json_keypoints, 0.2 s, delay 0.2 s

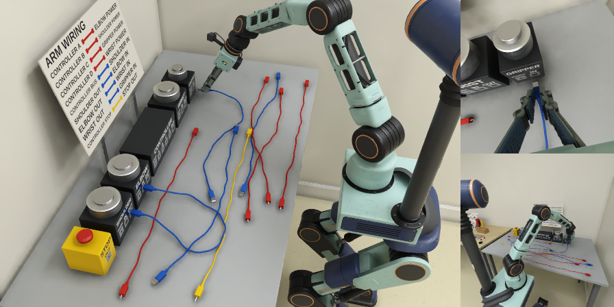R 605 -303 57, 49 0 -87, 1 -100 0, 13. Base. Camera 188 1059 1055, 17 -71 -68, -97 -24 0
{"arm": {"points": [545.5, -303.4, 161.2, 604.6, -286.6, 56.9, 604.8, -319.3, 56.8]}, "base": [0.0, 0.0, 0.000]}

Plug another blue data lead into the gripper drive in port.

{"arm": {"points": [551.7, -305.2, 162.2, 611.0, -294.9, 57.9, 611.1, -314.9, 57.9]}}
